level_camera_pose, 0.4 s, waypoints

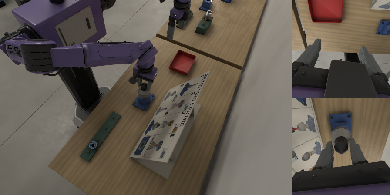R 12 666 473, 0 100 0, -92 0 39, 39. L 158 535 702, 0 100 0, -60 0 -80, 94. Base. Camera 809, 2 85 52, 100 -3 0
R503667368500600500408500539039 L540634425500600500440500420094 B500500500

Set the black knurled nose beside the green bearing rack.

R503667368500600500481500598039
